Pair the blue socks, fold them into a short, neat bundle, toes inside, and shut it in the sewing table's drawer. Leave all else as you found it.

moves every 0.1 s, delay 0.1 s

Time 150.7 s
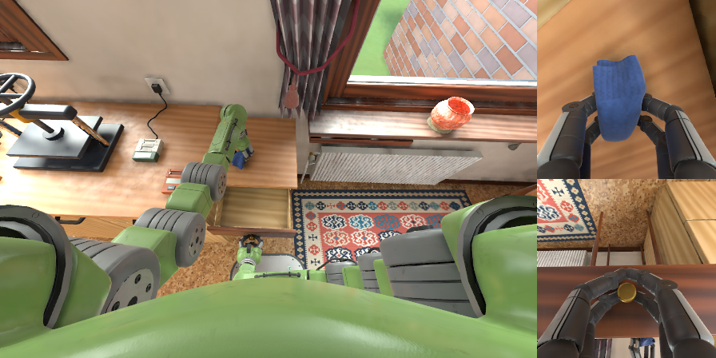C563 R483723284501574567400500502000t518494645i518504646m482513646r482487645e552645245 L470694379500600500418500557009t518509645i518483645m482482645r482510646e460615303

L500490498i500503499m500505499r500495498
L501490498t500498499
L501491498
L501492499m500505499
L500495498
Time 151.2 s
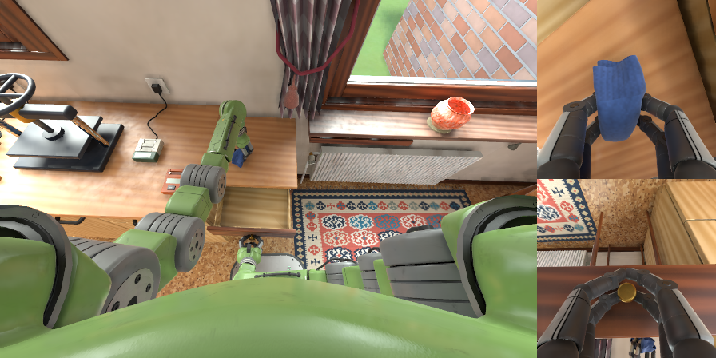C563 R483723284501574567400500502000t518494645i518504646m482513646r482487645e552645245 L470689378500600500418500557008t518508645i518484645m482482646r482510645e459615302

L500495499
hold
hold
L501499498
hold
hold
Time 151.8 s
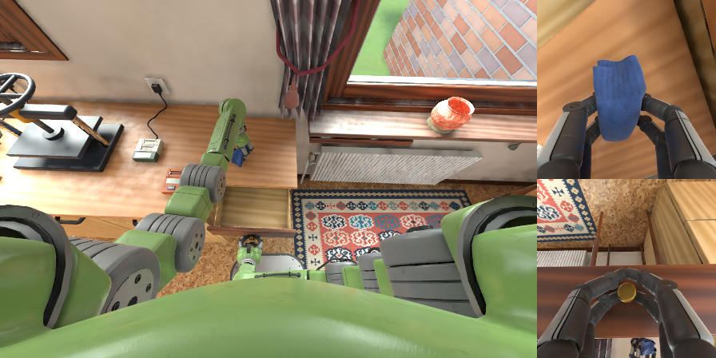C563 R483723284501574567400500502000t518494645i518504646m482513646r482487645e552645245 L470688378500600500418500557008t518508645i518484645m482482646r482510645e459615302

L501498497
L501498494500499500500
L501497491500498500500
L501496489500497500500
L502496486500496500500
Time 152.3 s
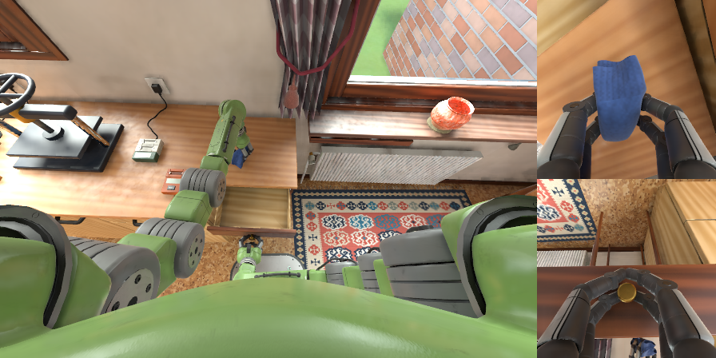C563 R483723284501574567400500502000t518494645i518504646m482513646r482487645e552645245 L470687376500600500417500555008t518508645i518484645m482482646r482510645e459616300

L502496482500495500500
L502496479500495500500
L503496477500494500500
L503496476499493500500
L503497475499493501500
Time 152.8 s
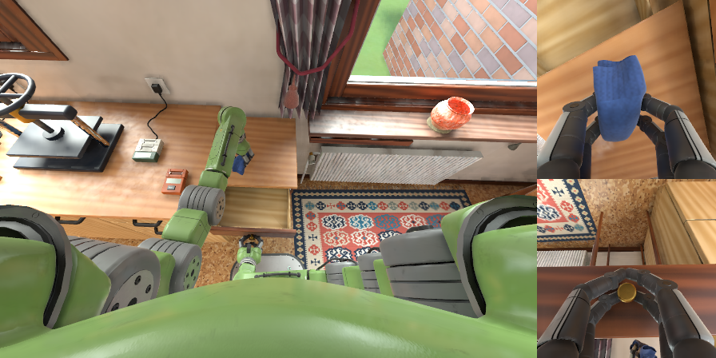C563 R483723284501574567400500502000t518494645i518504646m482513646r482487645e552645245 L471686365500600500411500546008t518508645i518484645m482482646r482510645e459621289

L504498475499493500500
L504499475500492500500
L504499476500492500500
L505500476499492500500
L504500476499492500500
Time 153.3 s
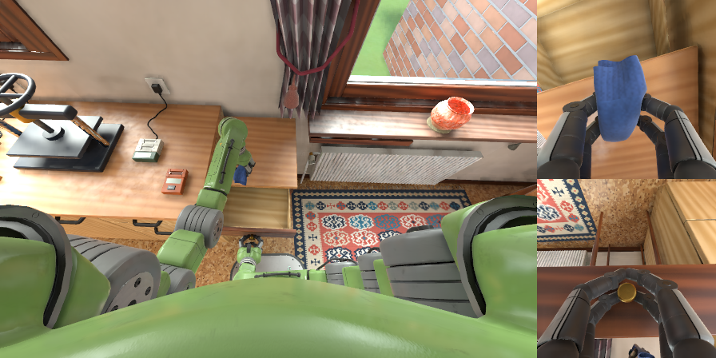C563 R483723284501574567400500502000t518494645i518504646m482513646r482487645e552645245 L473685351500600500405500531008t518508645i518484645m482482646r482510645e458625275

L504500476499491500500
L504500476499491500500
L504501475500492500500e497506479
L504501475500492500500e497506479
L505500476499492500500e497504481
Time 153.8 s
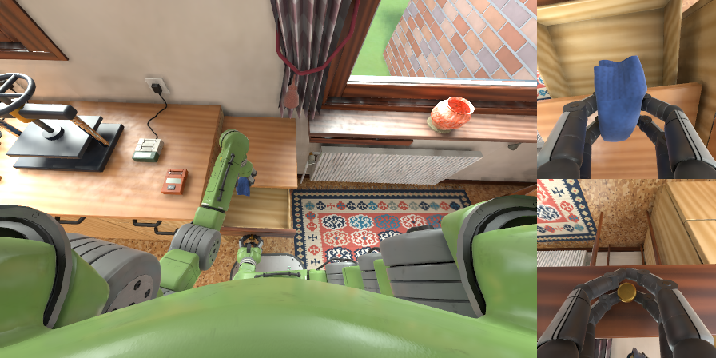C563 R483722284501574567400500502000t518494645i518504646m482513646r482487645e552645245 L474685339500600500401500517008t518508645i518484645m482483646r482510645e456627265

L505502477499493500500e497502482
L504506477500494500500
L503509481500495500500
L503511486500497500500
L502512490499498500500
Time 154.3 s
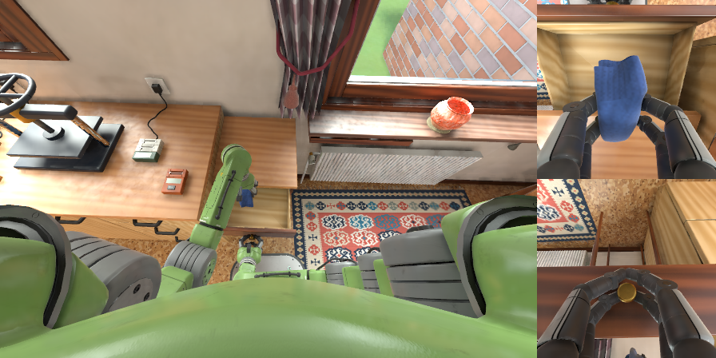C563 R483723285501574567400500502000t518494645i518504646m482513646r482487645e552645245 L476689328500600500400500505008t518508645i518484645m482483646r482510645e454629253

L502511492499498500500
L501508494500499500500
L501506496
hold
L501500499
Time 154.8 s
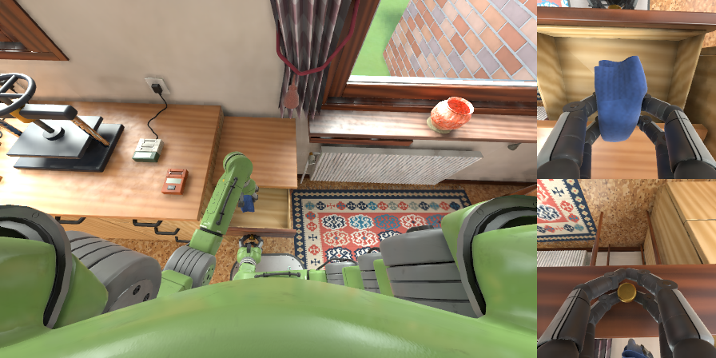C563 R483723284501574567400500502000t518494645i518504646m482513646r482487645e552645245 L477694325500600499400500503008t518508645i518484645m482483646r482510645e454631252

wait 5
L501499499
hold
hold
L501501499
L501503498
L501505498
L501506498
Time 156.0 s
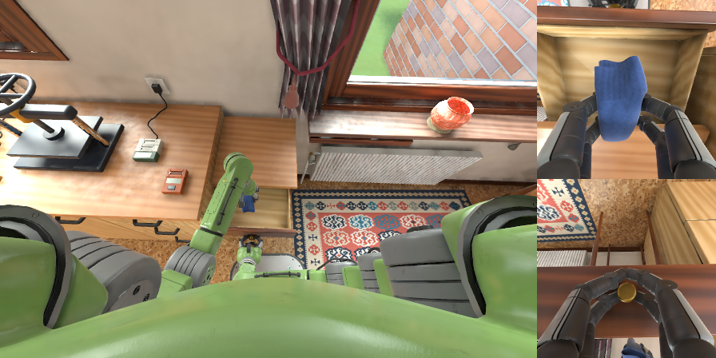C563 R483723284501574567400500502000t518494645i518504646m482513646r482487645e552645245 L477695325500600499400500503008t518508645i518484645m482483646r482510645e454631251

L501508498
L501510497
L500512497
L500514497
L500516498
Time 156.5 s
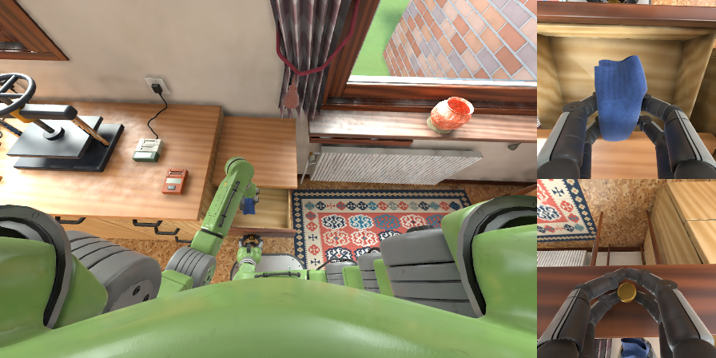C563 R483723284501574567400500502000t518494645i518504646m482513646r482487645e552645245 L477700324500600499400500504008t518508645i518484645m482483646r482510645e454632251

L500518499
L501518499
L501518499
L501518499
L501518499
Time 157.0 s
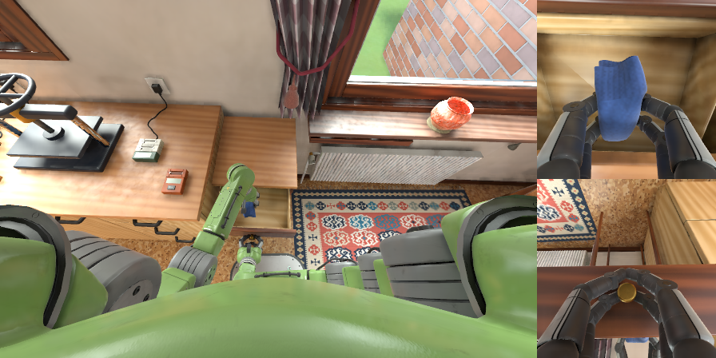C563 R483723284501574567400500502000t518494645i518504646m482513646r482487645e552645245 L477710324500600499400500503008t518508645i518484645m482483646r482510645e454634252

L501518499
L500518498
L500516499
L501515499
L501513499
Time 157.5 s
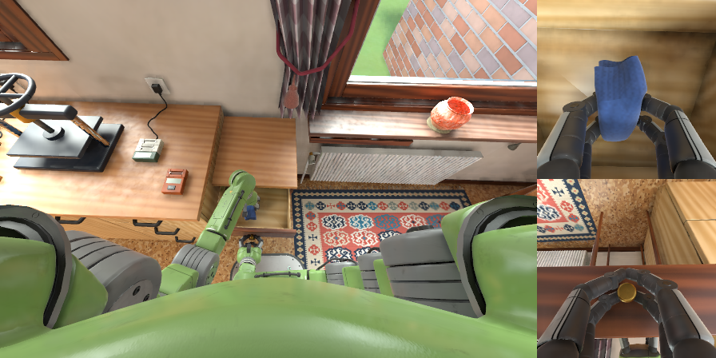C563 R483723284501574567400500502000t518494645i518504646m482513646r482487645e552645245 L477721324500600499400500503008t518508645i518484645m482483646r482510645e455637254

L500511499
L500508499
L500507499
L501505499
L501503499
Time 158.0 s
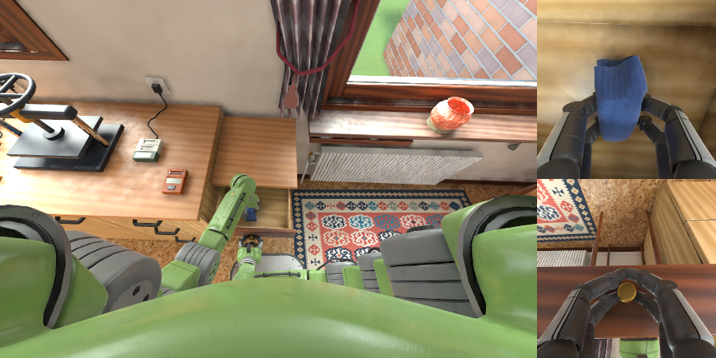C563 R483723284501574567400500502000t518494645i518504646m482513646r482487645e552645245 L477727324500600499400500504008t518508645i518484645m482483646r482510645e455637255

hold
hold
L500501499
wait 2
Lt500499500r500496499
Lt500507502i500495501m500497501r500504501
Lt500522502i500483502m500485501r500520502
Lt500531501i500476502m500476501r500530501
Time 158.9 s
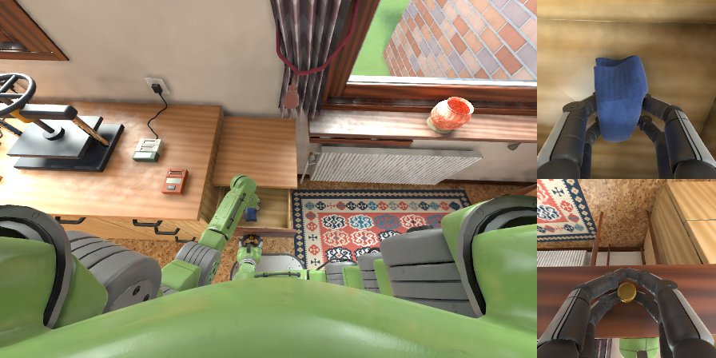C563 R483723285501574567400500502000t518494645i518504646m482513646r482487645e552645245 L477727324500600500400500504010t518509646i518484645m482483645r482511646e455638255

Lt500526500i500477501m500476501r500527500
Li500480500m500480500
Lt500505500i500484500m500485500
Lt500501500r500502500
Li500493500
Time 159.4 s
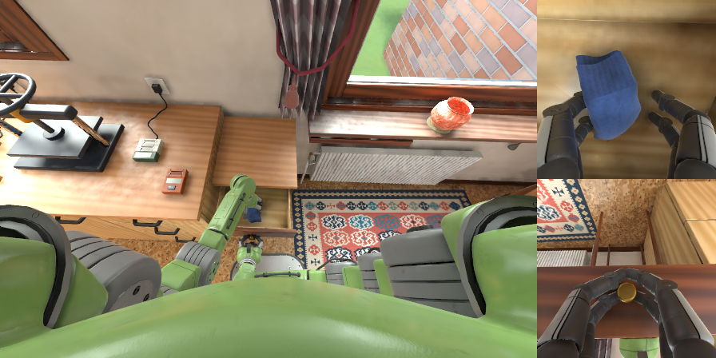C563 R483723284501574567400500502000t518494645i518504646m482513646r482487645e552645245 L477727324500600500400500504069t518542647i518457646m482456646r482542647e455638255

hold
Li500499500m500499500
L500502498i500501500m500501500
Li500502501m500503501
Li500503501m500504501
Li500504501m500505501r500499500
L500503498i500504501m500505500
Li500505501m500506500
Li500505500m500506500
Li500506500m500505500
Li500506500m500505500
